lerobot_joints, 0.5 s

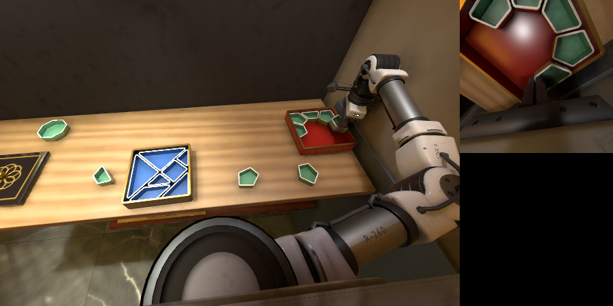R joints 82 90 -86 71 -91 94 -74, 675 -450 60, 0 0 -100, 90 -44 0, 2. Torso joints 613. Base. Head -6 54. Camera 243 -8 555, 58 -6 -81, -10 -99 0
{"j1.pos": 81.6, "j2.pos": 90.3, "j3.pos": -85.7, "j4.pos": 71.2, "j5.pos": -91.0, "j6.pos": 94.2, "j7.pos": -74.1, "grip.pos": 2, "t1.pos": 613.4, "forward.pos": 0.0, "left.pos": 0.0, "turn_left.pos": 0.0, "pan.pos": -6.0, "tilt.pos": 54.0}

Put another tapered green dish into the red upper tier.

{"j1.pos": 81.4, "j2.pos": 89.4, "j3.pos": -86.4, "j4.pos": 70.9, "j5.pos": -91.7, "j6.pos": 93.2, "j7.pos": -74.2, "grip.pos": 0, "t1.pos": 613.5, "forward.pos": 0.0, "left.pos": 0.0, "turn_left.pos": 0.0, "pan.pos": -5.9, "tilt.pos": 54.0}
